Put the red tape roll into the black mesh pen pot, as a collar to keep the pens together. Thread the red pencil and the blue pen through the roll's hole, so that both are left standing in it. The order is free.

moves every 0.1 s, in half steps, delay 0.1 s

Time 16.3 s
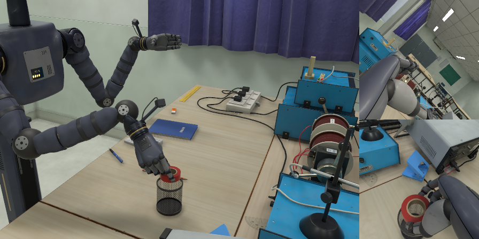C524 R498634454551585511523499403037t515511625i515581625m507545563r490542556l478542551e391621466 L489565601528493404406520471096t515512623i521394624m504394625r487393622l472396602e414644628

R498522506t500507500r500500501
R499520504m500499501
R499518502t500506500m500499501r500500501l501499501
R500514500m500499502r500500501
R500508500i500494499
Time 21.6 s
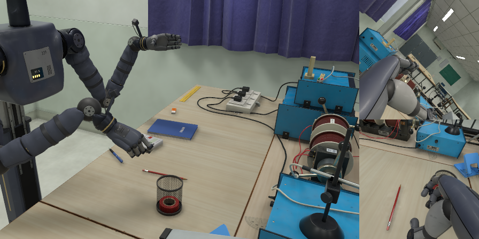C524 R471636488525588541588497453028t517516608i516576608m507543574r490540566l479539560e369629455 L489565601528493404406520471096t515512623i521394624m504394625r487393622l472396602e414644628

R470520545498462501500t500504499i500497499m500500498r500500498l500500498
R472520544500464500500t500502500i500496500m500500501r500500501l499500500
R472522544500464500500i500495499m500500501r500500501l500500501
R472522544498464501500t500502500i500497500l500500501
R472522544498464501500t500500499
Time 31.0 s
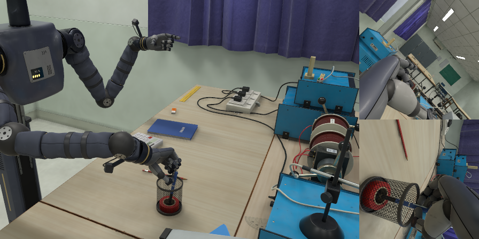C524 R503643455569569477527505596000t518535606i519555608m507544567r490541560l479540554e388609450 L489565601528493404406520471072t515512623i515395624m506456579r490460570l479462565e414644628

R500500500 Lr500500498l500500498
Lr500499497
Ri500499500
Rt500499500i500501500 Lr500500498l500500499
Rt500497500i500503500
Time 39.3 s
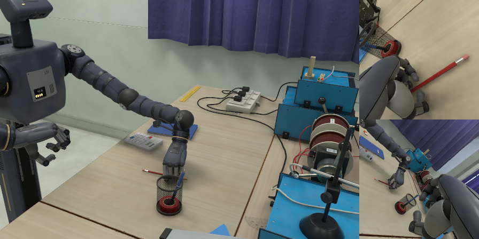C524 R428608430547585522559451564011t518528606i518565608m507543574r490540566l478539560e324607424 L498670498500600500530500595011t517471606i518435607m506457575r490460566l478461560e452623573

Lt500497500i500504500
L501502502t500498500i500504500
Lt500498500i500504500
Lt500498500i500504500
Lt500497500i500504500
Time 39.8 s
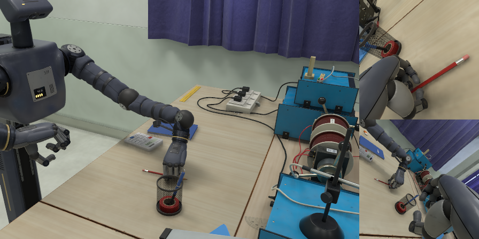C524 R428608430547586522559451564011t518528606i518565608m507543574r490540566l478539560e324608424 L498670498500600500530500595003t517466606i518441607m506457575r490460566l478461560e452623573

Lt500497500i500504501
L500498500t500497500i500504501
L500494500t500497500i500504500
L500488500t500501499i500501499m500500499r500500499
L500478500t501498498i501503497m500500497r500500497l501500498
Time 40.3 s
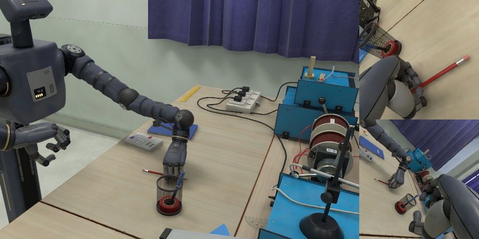C524 R428608430547585522559451564011t518528606i518565608m507543574r490540566l478539560e324608424 L498669498500600500530500595000t517463607i519445609m506457574r490460566l478461560e452623573

L499462498497502495500
L495448494495502488500t501496498i501504498m500500497r500500497l501500497
L495442488492502479500t500496498m500500497r500500497l501500497
L497442480488504471500m500500497r500500497
L499444475486504469500m500500497r500500497l500500498
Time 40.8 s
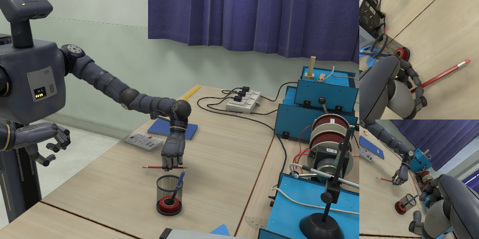C524 R428608430547585522559451564011t518528606i518565608m507543574r490540566l478539560e324608424 L498659496509599496532500595000t518464606i519446607m506457571r490460563l479461557e453624577

L498448470484504468500m500500497r500500497l500500498
L501448469484504468500
L501448469487504467500m500500497r500499498l500499498
L499450468487504467500
L498452466484506468500
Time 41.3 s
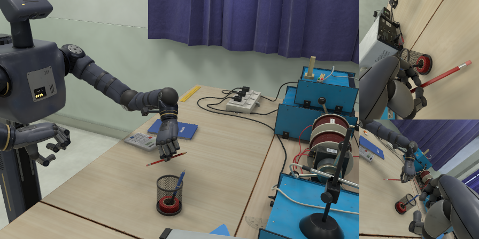C524 R428608430547586522559451564011t518528606i518565608m507543574r490540566l478539560e324608424 L499643488538591483536503593000t518464606i519446608m506456566r490460559l479460554e453626580

L498454464484506468500m500499498r500499499l500499498
L500454465487504467500
L500456465487504467500
L501456463484504468500r499499499
L501458461484504468500
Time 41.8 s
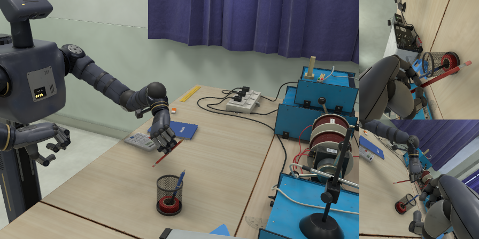C524 R428608430547586522559451564011t518528606i518565608m507543574r490540566l478539560e324607424 L500630477563572469541503591000t518464606i519446608m506455563r490459557l478459551e452627578

L500458458485504466500
L500460458485504466500
L502462457485504466500
L503464455485504466500
L503466455487504467500
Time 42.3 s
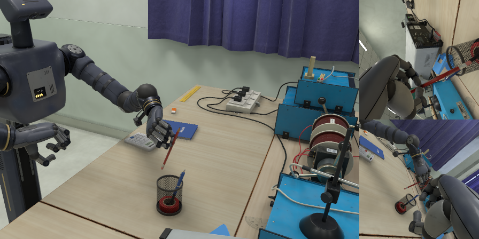C524 R428608430547586522559451564011t518528606i518565608m507543574r490540566l478539560e324607424 L501618465580544458545503589000t518464606i519446608m506455563r490458557l478459551e450626574

L503474455486504469500e499486483
L502482457487504473500e504482487
L504502466491502481500e503486490
L504516474493502488500e502490494
L500514485496502493500
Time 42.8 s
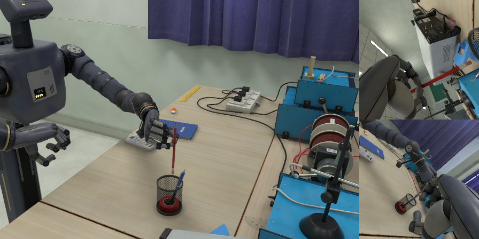C524 R428608430547586522559451564011t518528606i518565608m507543574r490540566l478539560e324608424 L502611453586517453548500588000t518464606i519446608m506455563r490458557l478459551e450623569

L499504498
hold
hold
L499522502503500509500
L497546503507500519500
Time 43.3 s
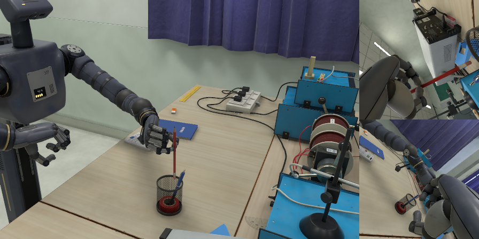C524 R428608430547585522559451564011t518528606i518565608m507543574r490540566l478539560e324608424 L502613452586514451549500587000t518464606i519446608m506455563r490458557l478459551e450623569

L497560503507500519500
L497566503506500516500
L499568502
L499560502501500502500e498510506
L500548500e500506506
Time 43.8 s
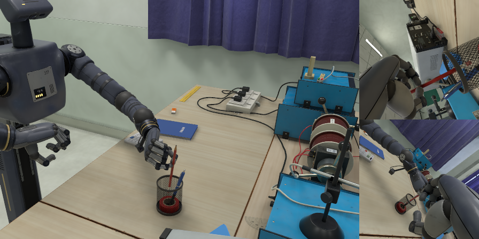C524 R428608430547586522559451564011t518528606i518565608m507543574r490540566l478539560e324608424 L502629452584528453549503587000t518464606i519446608m506455563r490458557l478459551e449626570

L499538502e497508503
L499532502
L500526500
L500514500
hold
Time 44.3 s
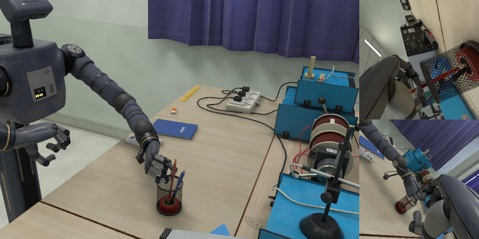C524 R428608430547585522559451564011t518528606i518565608m507543574r490540566l478539560e324607424 L502640452584528453549502587000t518464606i519446608m506455563r490458557l478459551e448628570

L499500502
hold
L500500500t500497499r500499500
Lt500499500i500501500r500499500
Lt500501500i500499500r500501500
Lt500502500i500497500r500501500
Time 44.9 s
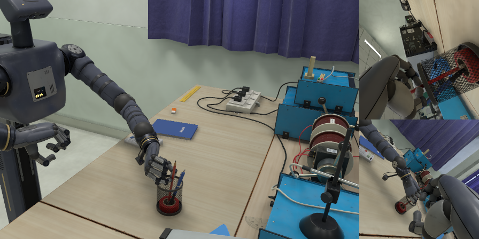C524 R428608430547586522559451564011t518528606i518565608m507543574r490540566l478539560e324607424 L502640452584528453549502587000t518464606i519446608m506455563r490457557l478459551e448628570

Lt500504501i500496500
Lt500508501i499490500m500501503r500500502l500501501
Lm500500506r500502503l500501503
Lt500504500i499493500m500500506r500501506l501503504
Lm500500506r500501504l501501505
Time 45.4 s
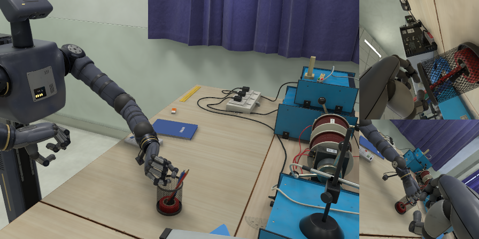C524 R428608430547586522559451564011t518528606i518565608m507543574r490540566l478539560e324607424 L502640452584528453549502587009t518471607i518437608m506456566r490459558l478460552e448628570

Li499499500m500501505
Lr500500502l500500503
Lm500500502r500500502
L497496503m500500501r500500502l500500502
L474478517r500500502
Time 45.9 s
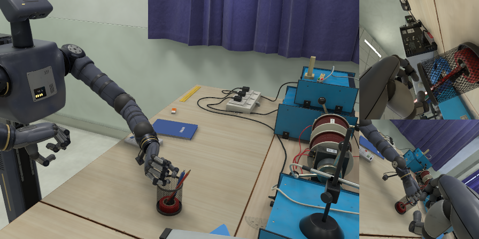C524 R428608430547586522559451564011t518528606i518565608m507543574r490540566l478539560e324607424 L502640452583528453549502587011t518472607i517434608m506457573r490460564l478461558e448628570

L451460533t499504500i499496500r500500502
L437448550t498512501i498488500
L431444559t497516508i498480511
L429446563t498519515i498477517
L432450561t500525516i499477515
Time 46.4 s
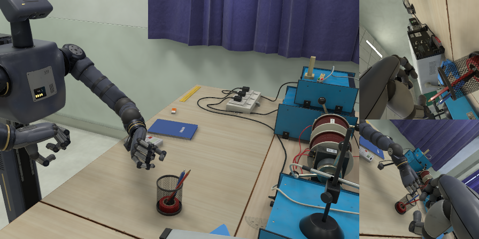C524 R428608430547585522559451564011t518528606i518565608m507543574r490540566l478539560e324607424 L488630462583528453549502587027t516481609i516423611m506457574r490460566l478461559e447636580

L439456557t502525509i500484506
L450466550t501516501i501489499
L471480529t499508498
L489494509
hold
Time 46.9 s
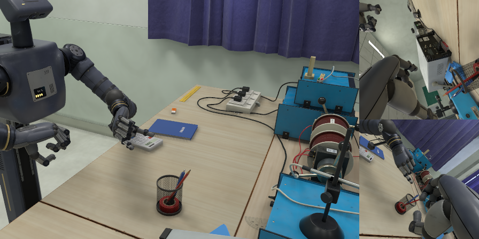C524 R428608430547585522559451564011t518528606i518565608m507543574r490540566l478539560e324607424 L474620476583528452549502587068t516510624i515398625m506457574r490460566l478461559e446641589

hold
hold
hold
hold
hold
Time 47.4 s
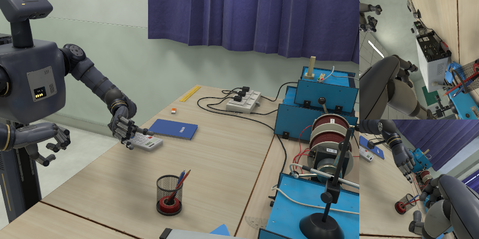C524 R428608430547585522559451564011t518528606i518565608m507543574r490540566l478539560e324607424 L474620476584528453549502587070t515513623i515399625m506457574r490460566l478461559e446641589

hold
hold
hold
hold
hold
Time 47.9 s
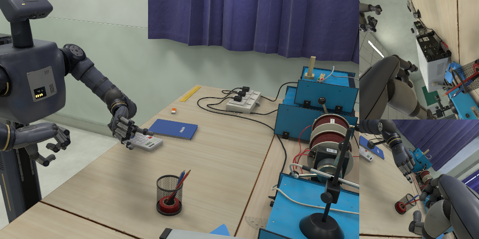C524 R428608430547586522559451564011t518528606i518565608m507543574r490540566l478539560e324607424 L474620476584528453549502587070t515513623i515399625m506457574r490460566l478461559e446641589

done
